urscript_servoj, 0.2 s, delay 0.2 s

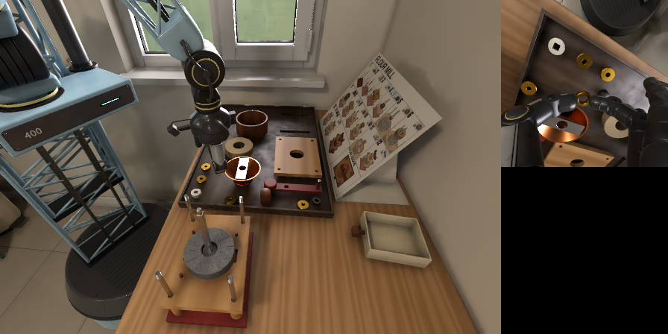R joints 5 35 35 126 -33 30 -92, 512 219 923, -7 4 -100, -82 56 7, 16, tips 0 -23 158, 30 101 173, 0 17 161, -30 100 174. Torso joints 555. Camera 912 -141 1364, -46 60 -66, 81 59 -3
servoj([0.0953, 0.6194, 0.6093, 2.1992, -0.5718, 0.5312, -1.5991])
rq_move(228)
set_thumb([0.000, -0.023, 0.158])
set_index([0.030, 0.101, 0.173])
set_middle([0.000, 0.017, 0.161])
set_ring([-0.030, 0.100, 0.174])
set_torso([0.555])

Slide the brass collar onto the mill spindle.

servoj([0.1829, 0.5518, 0.6857, 2.1751, -0.4875, 0.6222, -1.6584])
rq_move(252)
set_thumb([0.000, -0.019, 0.157])
set_index([0.030, 0.101, 0.174])
set_middle([0.000, 0.012, 0.159])
